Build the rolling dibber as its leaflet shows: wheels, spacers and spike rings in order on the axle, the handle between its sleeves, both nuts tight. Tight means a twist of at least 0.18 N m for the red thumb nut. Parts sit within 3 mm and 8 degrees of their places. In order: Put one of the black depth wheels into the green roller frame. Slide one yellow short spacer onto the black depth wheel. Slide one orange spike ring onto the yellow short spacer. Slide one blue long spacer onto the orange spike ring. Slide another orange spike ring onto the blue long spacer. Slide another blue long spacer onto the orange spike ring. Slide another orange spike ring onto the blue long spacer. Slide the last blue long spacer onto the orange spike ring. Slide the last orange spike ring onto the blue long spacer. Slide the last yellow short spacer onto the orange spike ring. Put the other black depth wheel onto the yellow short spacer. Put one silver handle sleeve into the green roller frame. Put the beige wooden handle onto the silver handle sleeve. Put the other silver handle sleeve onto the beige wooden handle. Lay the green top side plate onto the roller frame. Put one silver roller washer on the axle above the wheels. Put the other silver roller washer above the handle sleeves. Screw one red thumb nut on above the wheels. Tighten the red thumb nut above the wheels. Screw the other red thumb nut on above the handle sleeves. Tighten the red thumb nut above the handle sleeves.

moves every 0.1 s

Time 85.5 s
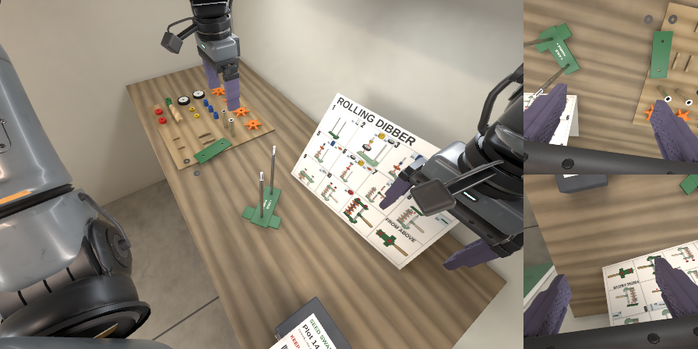C552 R560579287500600499446501584094e539503205 L479577368500600500446500584094e422510321

hold
R500499500 L500499500
R500495500e500495500 L500495500e500495500
R500489500e500489500 L500489500e500489500
R500484500e500484500 L500484500e500484500
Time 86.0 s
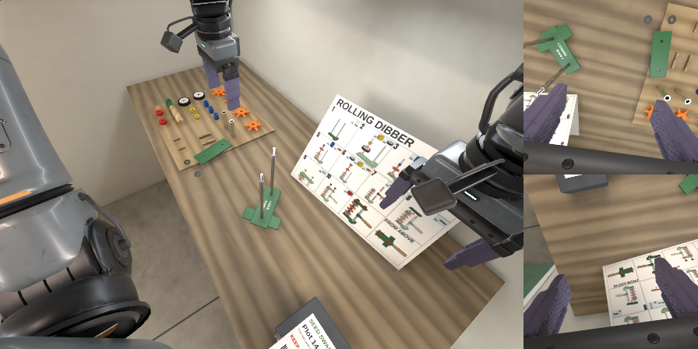C552 R560578287500600499446501584094e538502205 L479577368500600500446500584094e422510321

R500481500e500481500 L500480500e500481500
R500477500e499479500 L500477500e501478499
R500475500e498479500 L500476500e502477498
R500478500e499480500 L500478500e501479499
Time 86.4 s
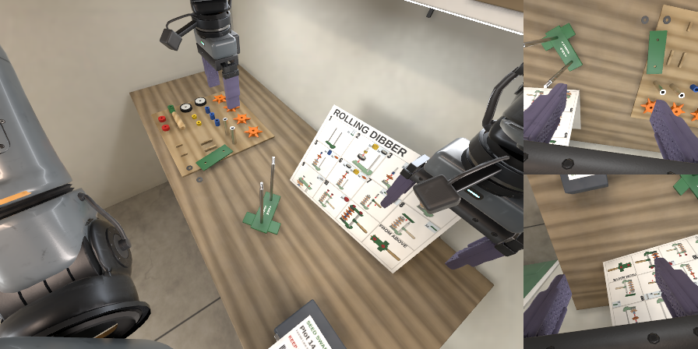C552 R560577287500600499446501584094e538502205 L479575368500600500446500584094e422510321

R500481500e500480500 L500481500e500481501
R500481500e500480500 L500481500e500480501
R500480500e500480500 L500480500e500480500
R500479500e500480500 L500479500e500480500
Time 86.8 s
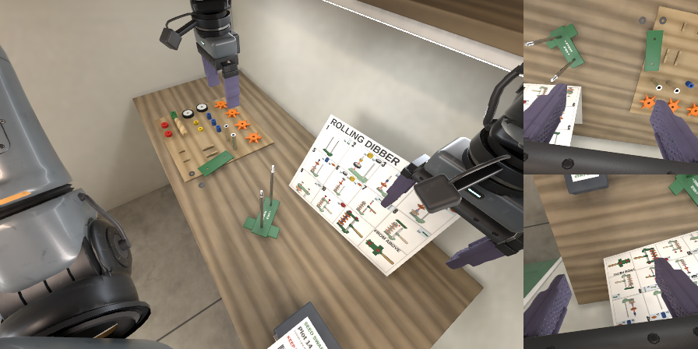C552 R560577287500600499446501584094e538502205 L479575368500600500446500584094e422510321

R500480500e500480500 L500480500e500480500
R500480500e500480500 L500480500e500480500
R500481500e500480500 L500481500e500480500
R500480500e500480500 L500480500e500480500
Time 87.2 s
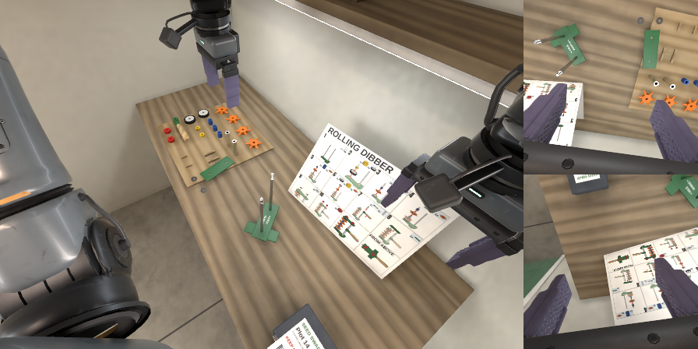C552 R560577287500600499446501584094e538502205 L479575368500600500446500584094e422510321

R500480500e500480500 L500480500e500480500
R500479500e500480500 L500479500e500480500
R500480500e500480500 L500480500e500480500
R500481500e500480500 L500481500e500480500
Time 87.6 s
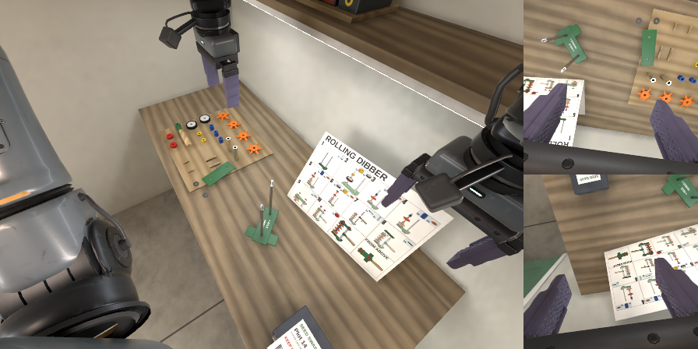C552 R560577287500600499446501584094e538502205 L479575368500600500446500584094e422510321

R500481500e500480500 L500481500e500480500
R500480500e500480500 L500480500e500480500
R500480500e501480500 L500480500e500480501
R500481500e501480501 L500481500e500480501
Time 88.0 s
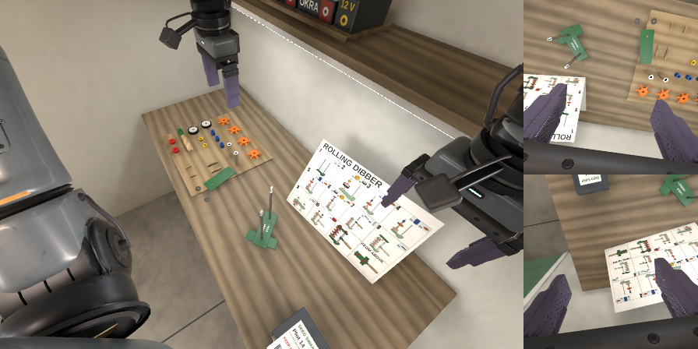C552 R560577287500600499446501584094e538502205 L479575368500600500446500584094e422510321

R500483500e502481501 L500483500e499481502
R500487500e503483501 L500487500e498484503
R500493500e501489500 L500493500e498491502
R500497500
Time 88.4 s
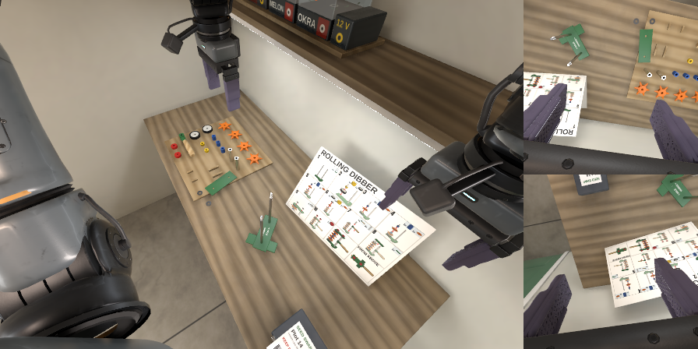C552 R560579287500600499446501584094e539503205 L479577368500600500446500584094e421511321

R500499500
hold
hold
L500499500
B500501500
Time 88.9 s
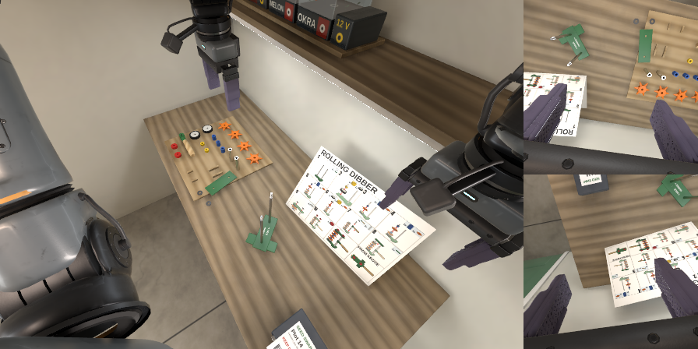C552 R560579287500600499446501584094e538502205 L479577368500600500446500584094e422510321

B498505498
B495513495
B492522492
B489530489
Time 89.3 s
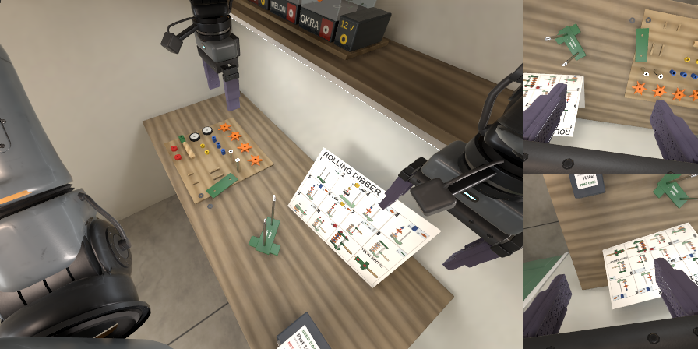C552 R560579287500600499446501584094e540502205 L479577368500600500446500584094e422510320

B486536486
B484543483
B482549481
B480554480
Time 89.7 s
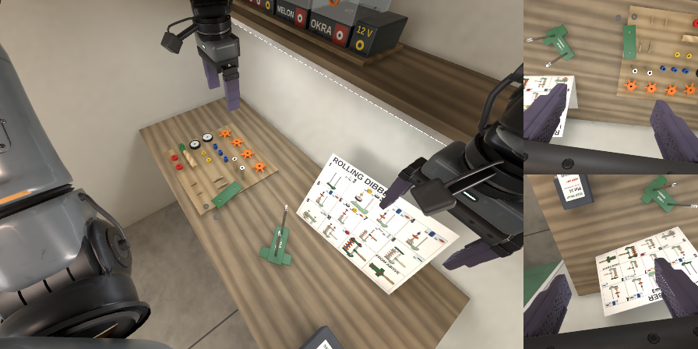C552 R560579287500600499446501584094e541502204 L479577368500600500446500584094e423510319

B479558478
B478561477
B477563476
B477564476
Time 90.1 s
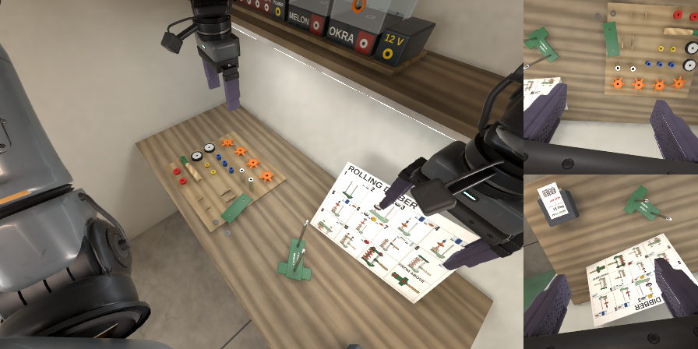C552 R560579287500600499446501584094e542502204 L479577368500600500446500584094e424510319

B477564476
B477563476
B478561477
B479558478
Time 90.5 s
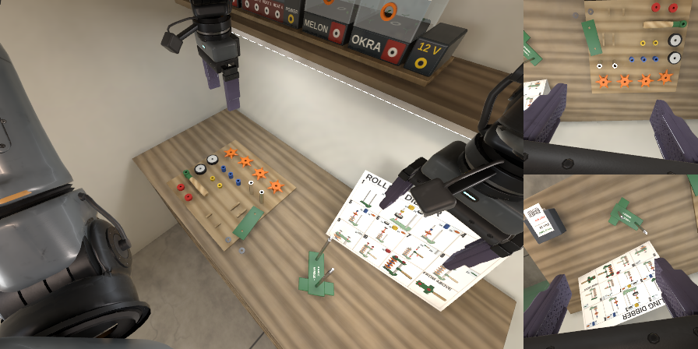C552 R560579287500600499446501584094e541502204 L479577368500600500446500584094e424510319

B481554480
B483548482
B484542484
B486536486
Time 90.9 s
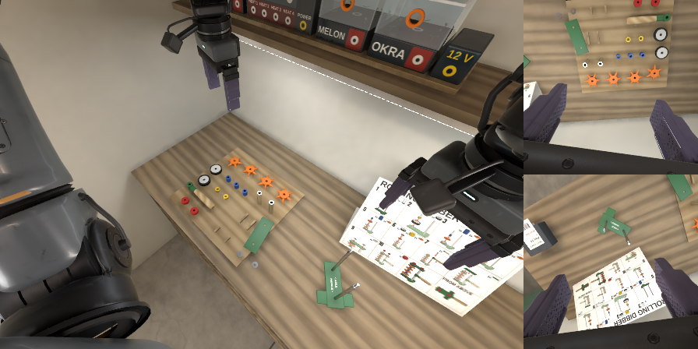C552 R560579287500600499446501584094e540502204 L479577368500600500446500584094e423510320

B489529489
B493521492
B496513495
hold
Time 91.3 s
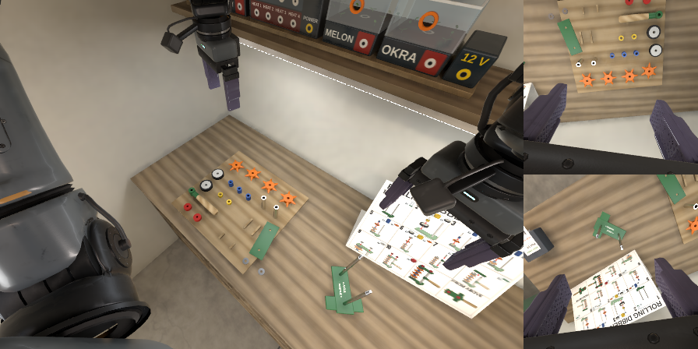C552 R560579287500600499446501584094e539502205 L479577368500600500446500584094e422510321

hold
hold
hold
hold
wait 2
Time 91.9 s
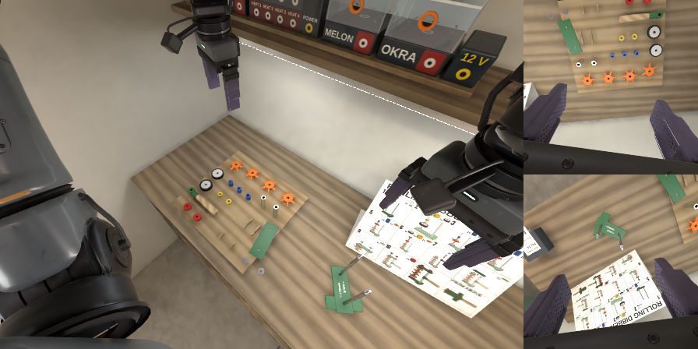C552 R560579287500600499446501584094e538502205 L479577368500600500446500584094e422510321

L498501503500501500500
L494504508501502499500
L490507513502503498500
L487510518503504498500
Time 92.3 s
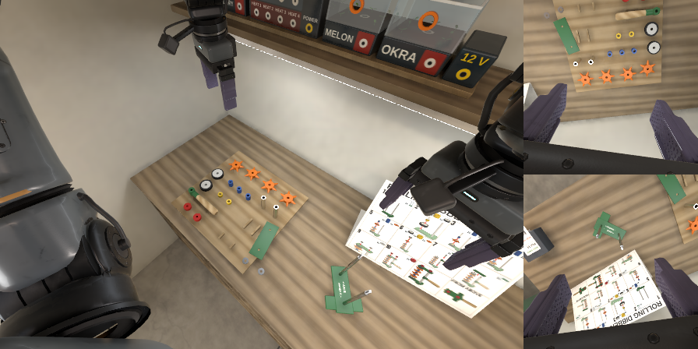C552 R560579287500600499446501584094e538502205 L477578371501600501448500585094e419512322

L483513523504506498500
L479517527504507498500e485510503
L475522530505508498500e483512503
L472526532506509499500
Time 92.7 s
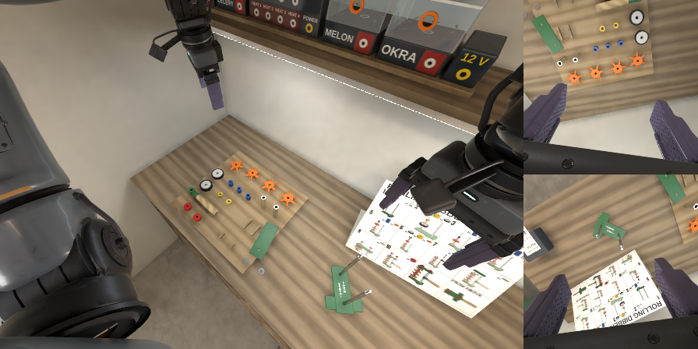C552 R560579287500600499446501584094e538502205 L467586383505600507458496591094e413517324

L470531533507510499500
L469537534508512499500
L467544533508513500500
L468549531508514502500e480529509
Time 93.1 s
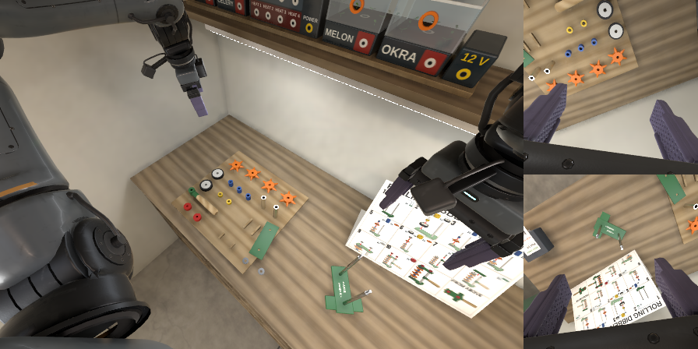C552 R560579287500600499446501584094e538502205 L453603397508598516474486596094e403527327

L469554529508515503500e482532510
L471559526508516505500e483534509
L475563521509517506500e486535509
L480565517509518507500e489537510
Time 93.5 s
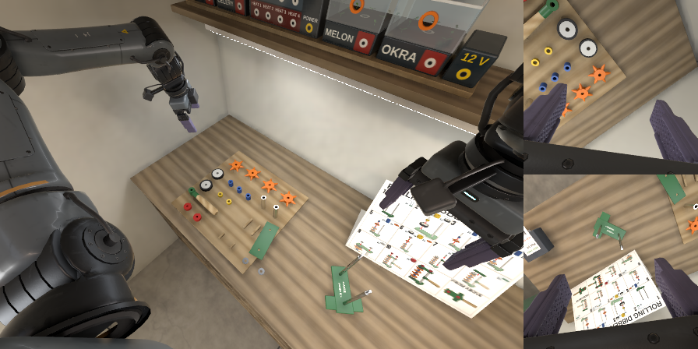C552 R560579287500600499446501584094e538502205 L440628409507596526499474597094e396542331

L484567513508519509500e492537510
L488566510508520510500e496536510
L493565506508520511500e500535510
L498562503508521512500e503535510
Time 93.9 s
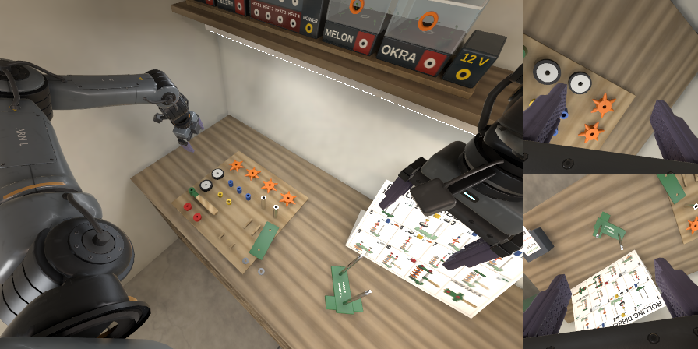C552 R560579287500600499446501584094e539502205 L434654413503594534528467590094e395558336

L503557500508521514500e507532510
L506552498508521514500e509530510
L508547497508521515500e511527509
L510540497508521515500e515524509
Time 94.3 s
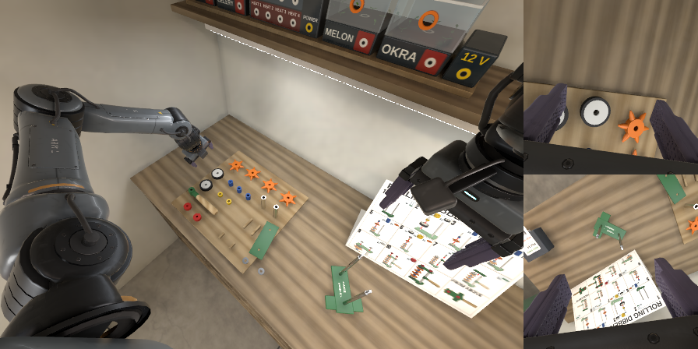C552 R560578287500600499446501584094e538502205 L436681413495589545565468569094e399572341

L512534498508520515500
L512529498507518515500
L512523498507517514500
L511518499507516513500e514514506
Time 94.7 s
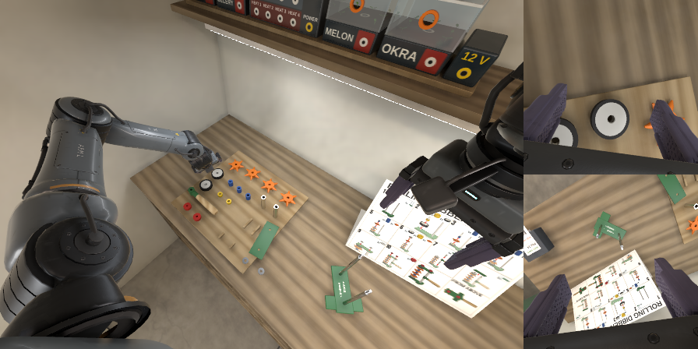C552 R560578287500600499446501584094e538502205 L442694412490582557588480544094e405581344

L510513499507514513500e515510507
L512508501506512511500e516507507
L510506501505511510500e513506505
L505504501505509509500e511504504
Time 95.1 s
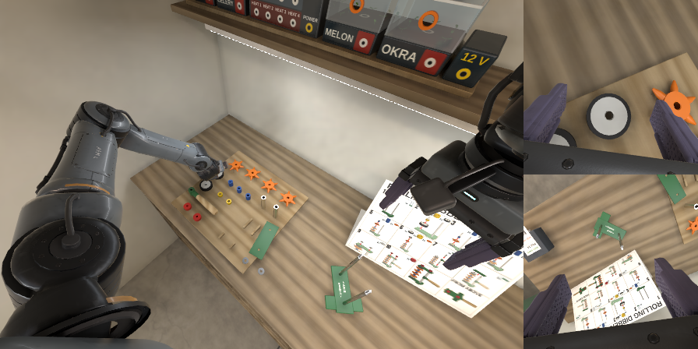C552 R560579287500600499446501584094e538502205 L446698413488575566597494524094e412585347

L504504500504506507500
L505502501502504504500
L502501500501503502500
hold
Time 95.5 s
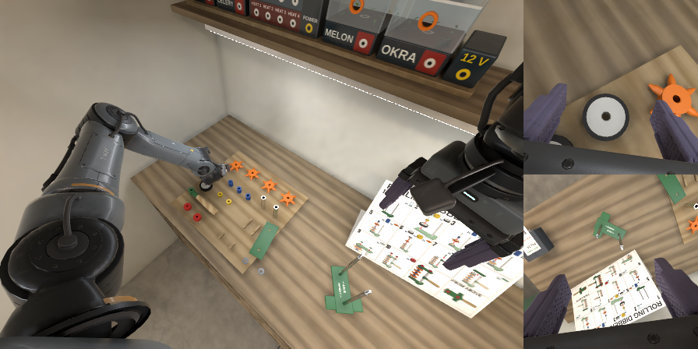C552 R560579287500600499446501584094e538502205 L448699413488571569599500517094e414586348

hold
hold
hold
hold
L500508501500500500480
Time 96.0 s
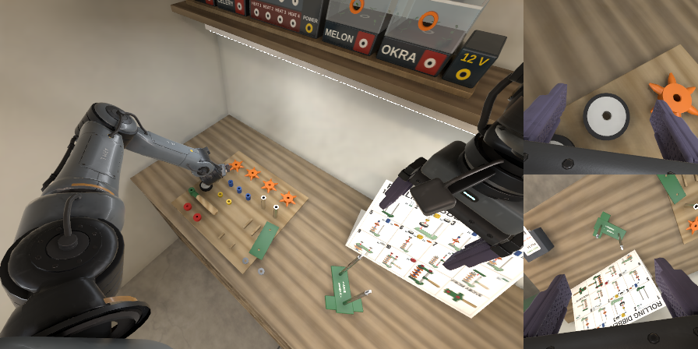C552 R560579287500600499446501584094e538502205 L448700413488571570599500517094e414586348

L499515501
L500516500500499501500
L500513500
L500507500500500500500
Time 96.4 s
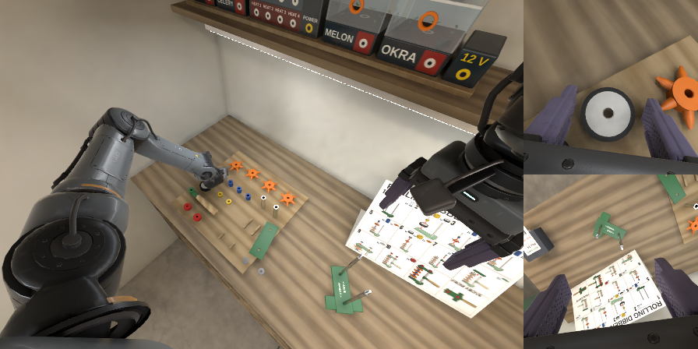C552 R560579287500600499446501584094e538502205 L448706413487571570598501517074e419590349

L499502500
hold
L500500500500500500470
L500500500
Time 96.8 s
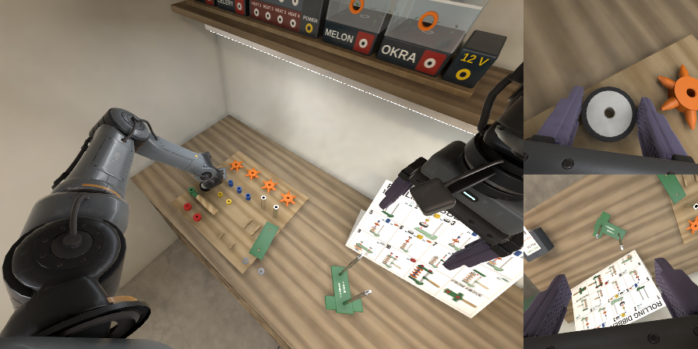C552 R560579287500600499446501584094e538502205 L448706413487571570599501517060e419590349

hold
hold
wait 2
R509493496503504502500 L502485498
R519485493506509503500 L506471495500501500500
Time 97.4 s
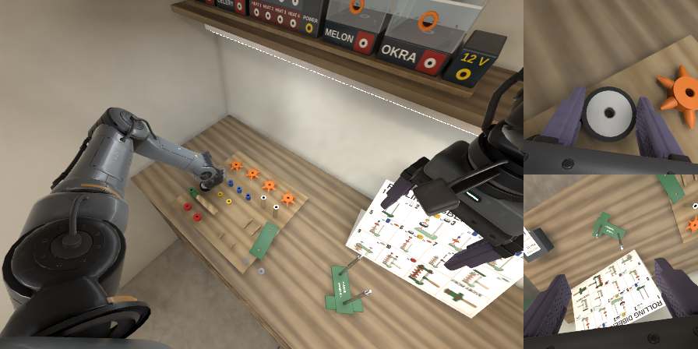C552 R561577286499600500448499585094e540502204 L448704413487571570599501517056e417589349

R526481490508512504500 L516466487500506500500
R529481487509514505500 L525469479500511500500
R534480483509514506500 L533475471500514500500
R537480480508514506500 L537481467500515500500
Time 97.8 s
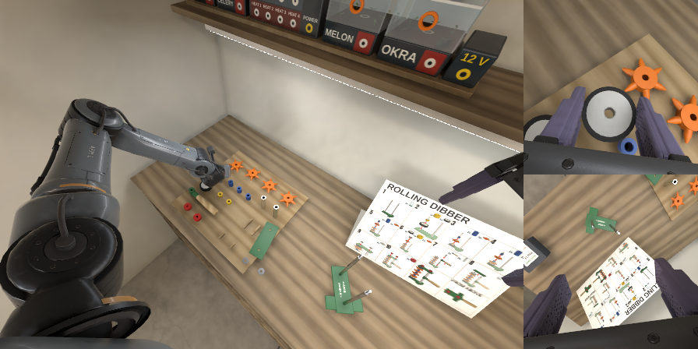C552 R574569281492599514466484593094e550501191 L458690404497571570600501503056e408582346

R537482477508515506500 L539483465500516500500
R536484476508515506500 L539483465500516500500
R536487475508515507500 L538484464500516500500
R536490475508516507500 L539485464500516499500
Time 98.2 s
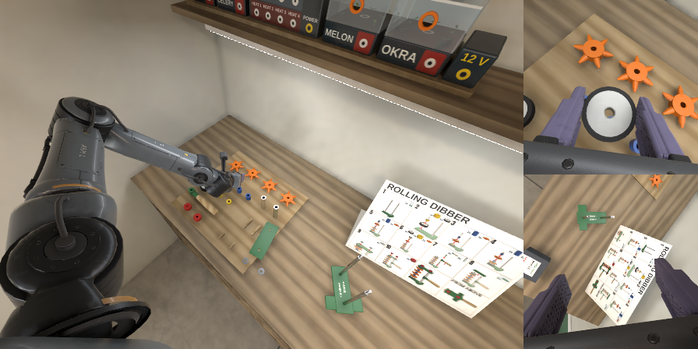C552 R589562272488596527487472595094e560503177 L473683391512571569598501482056e405580345

R535493472507516507500 L539485464500516499500
R533494470507515508500 L539484464500516500500
R532497469507515508500 L540483463500516500500
R531500468506515508500 L540483463500516500500
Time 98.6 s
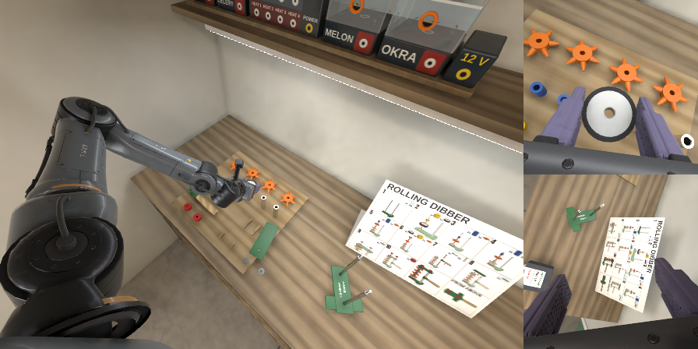C552 R606559258485589542518460590094e567509162 L493675373531571564590501455056e407580345

R529503466506515508500 L539483464500516500500
R528505465506515508500 L539483465500516500500
R528506463506515509500 L539484464499516500500e519501508
R528508461505515510500e513525469 L538484463499515500500
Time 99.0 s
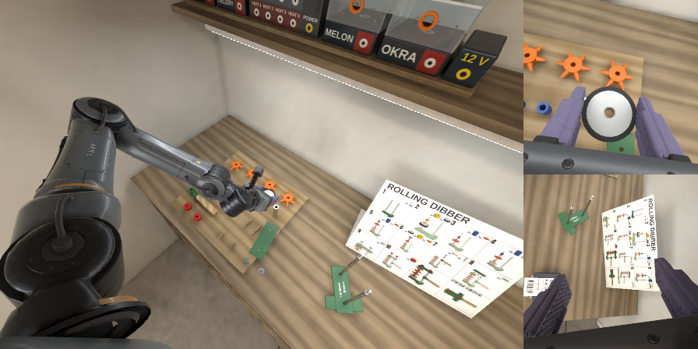C552 R619561243484583554543457579094e572516147 L510668357545571554576501435056e413582348

R527511460505515510500e513528469 L538482464500515500500
R525514459505514510500e510529470 L537484463500516500500
R523518458505514509500 L537484463500516500500
R520520458504514509500 L538484464500516500500
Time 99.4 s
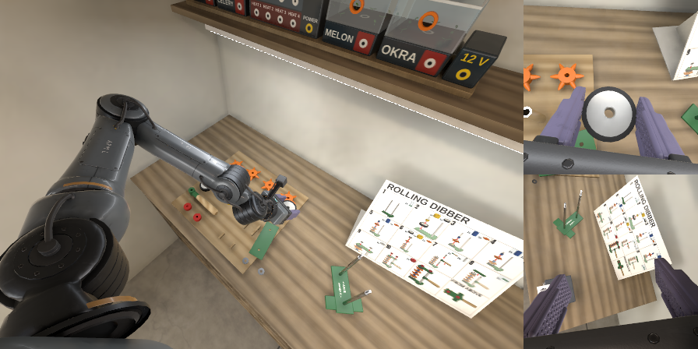C552 R631567224485576564566459564094e577530133 L528661341557571542558501419056e425582352

R516518461504513510500e502528474 L538484463499516500500
R513515465504512510500 L538483462499515500500
R510514471503510508500 L536483462500515500500
R508511478503508506500 L534484461500516500500
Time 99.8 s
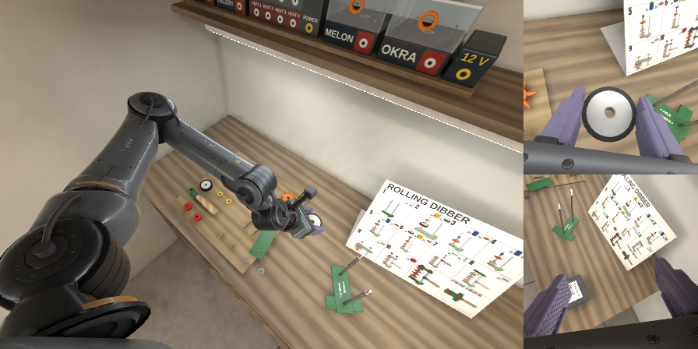C552 R637574209487570570581467548094e577540123 L545653325565571527537501407056e441582354

R504507488502505504500 L534486462500516500500
R502502496 L534489465500515500500e537496498
L529495474500510500500e532497498
L521501484
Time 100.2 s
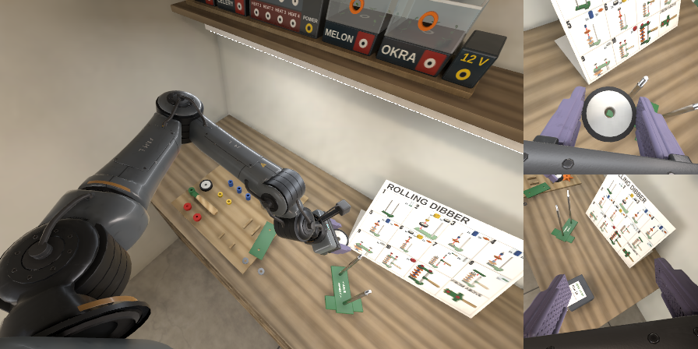C552 R639576205488568572584469544094e577542120 L559649311569571513517501402056e457581354

L510503491
L504501496
hold
hold
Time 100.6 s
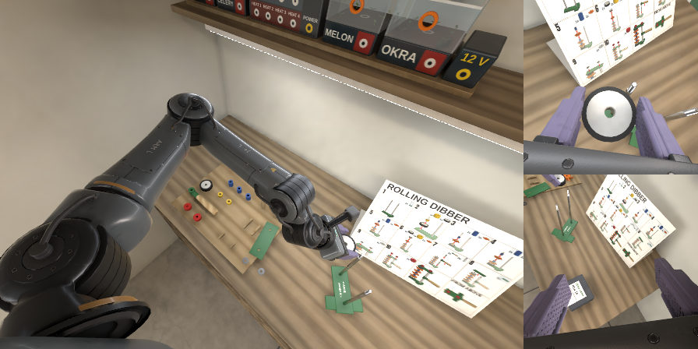C552 R639576206488568572584469544094e577542120 L562650308569571513517501401056e462582353

hold
L508500496
L516500493
L520500491
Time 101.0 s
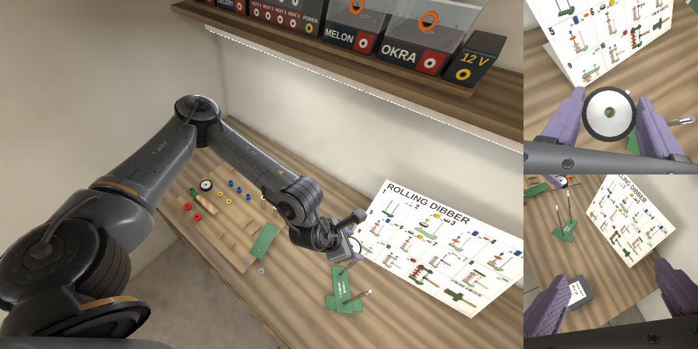C552 R639576206488569572584469544094e577542120 L567650307569571513517501401056e466583352

L519501491
L516501493
L512501495
L508500496
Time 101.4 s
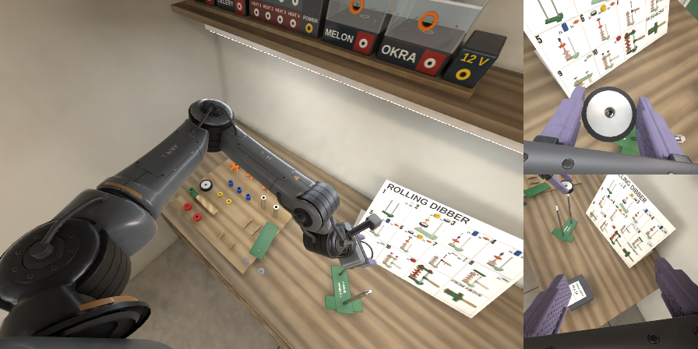C552 R639576206488569572584469544094e577542120 L573650304569571513517501401056e474584350

L506500497
L504500498
L502500499
L501501500
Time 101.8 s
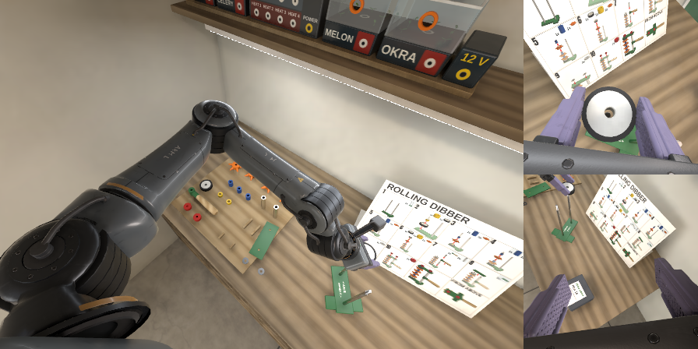C552 R639576206488569572584469544094e577542120 L575650303569571513517501401056e476584349

L500503500
L500505500
L500506500
L500507500
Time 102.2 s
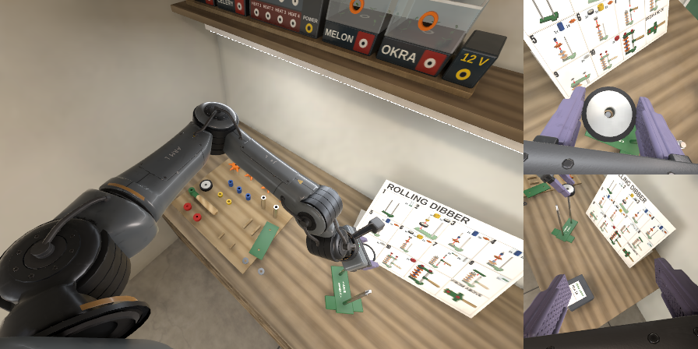C552 R639576206488568572584469544094e577542120 L575653303569571513517501401056e476585349

L500509500
L500512500
L500514500
L500516500e500506499
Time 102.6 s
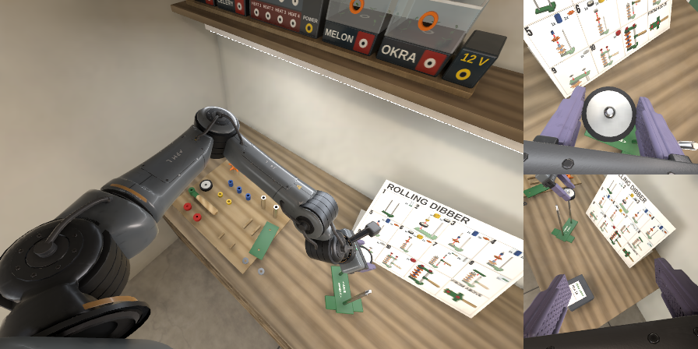C552 R639576206488568572584469544094e577542120 L575658303569571513517501401056e476588348

L500520500e501507498
L500528500e500512498
L500536499e501517496
L500539499e502518495
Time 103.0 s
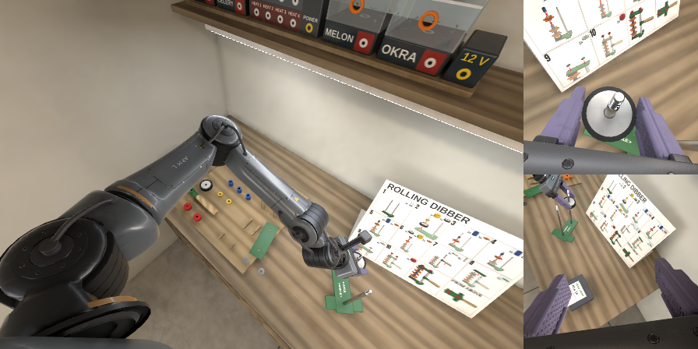C552 R639576206488569572584469544094e577542120 L575672303569571513517501401056e476593347

L500538500e502518494
L500539500e504517493
L499539499
L499539500
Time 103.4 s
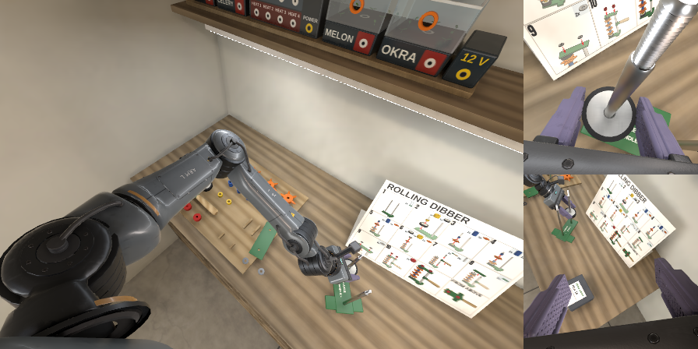C552 R639576206488568572584469544094e577542120 L575687303569571513517501401056e478601344

L500538501
L500534501
L500528500
L499521500
